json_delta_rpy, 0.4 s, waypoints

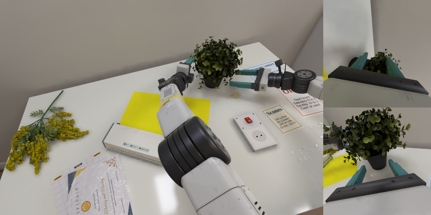R 896 -154 77, 67 69 -26, 72 -70 0, 80. L 980 46 137, 75 -58 -31, 25 -19 95, 66. Camera 343 293 678, 63 -7 -77, -24 -96 -10

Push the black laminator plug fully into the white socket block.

{"right": {"position": {"x": -72.7, "y": -43.7, "z": 20.0}, "rotation": {"roll": -6.6, "pitch": 5.7, "yaw": 2.7}}, "left": {"position": {"x": -41.2, "y": 41.2, "z": 10.0}, "grip": 0.55}}
